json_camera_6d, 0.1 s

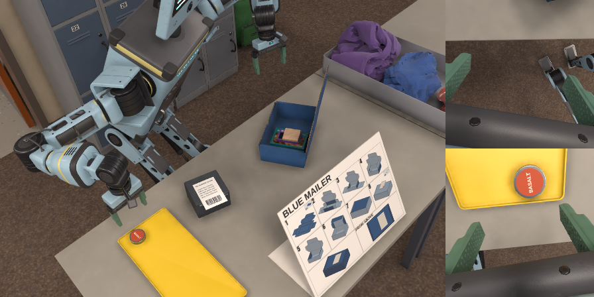R -284 196 1355, 10 68 72, -67 58 -45, 90. L 187 -325 1712, 16 77 62, -87 40 -27, 110. Base. Camera 1188, -9 -69 -72
{"right": {"position": [-0.284, 0.196, 1.355], "rotation": [0.731, 0.444, -0.518, -0.675, 0.582, -0.455], "gripper": 0.090}, "left": {"position": [0.187, -0.325, 1.712], "rotation": [0.458, 0.497, -0.737, -0.874, 0.403, -0.271], "gripper": 0.110}, "base": [0.000, 0.000, 0.000]}

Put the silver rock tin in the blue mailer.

{"right": {"position": [-0.305, 0.205, 1.351], "rotation": [0.721, 0.453, -0.524, -0.686, 0.571, -0.451], "gripper": 0.090}, "left": {"position": [0.187, -0.325, 1.712], "rotation": [0.457, 0.498, -0.737, -0.874, 0.403, -0.270], "gripper": 0.110}, "base": [0.000, 0.000, 0.000]}
